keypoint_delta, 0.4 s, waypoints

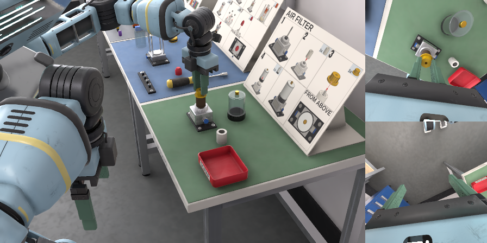R -170 511 520, 0 100 0, 2 0 100, 110. L 23 656 1106, 0 100 1, 61 0 -79, 23. Base. Camera 774, -3 57 82, 100 5 0

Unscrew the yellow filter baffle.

R500500500 L500501499495499535508500466 B500500500
